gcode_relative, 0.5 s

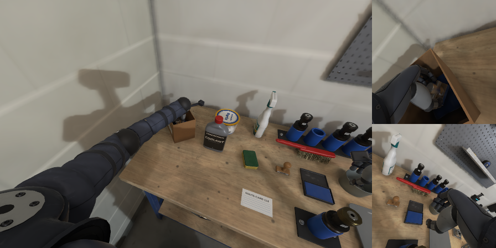R 524 -374 262, 16 -5 -99, 94 -31 17, 35, tips 15 22 124, 21 72 125, 4 72 125, -13 73 122, -27 74 109. L 718 305 86, -1 0 -100, -74 -67 1, 48, tips 15 -16 124, 21 -77 125, 4 -79 125, -12 -78 121, -28 -80 109. Camera 126 31 694, 66 27 -70, 37 -93 0

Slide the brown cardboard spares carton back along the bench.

T2 G91 G1 X-3.2 Y-2.0 Z68.0 A0.0 B0.0 C0.0 S47.2
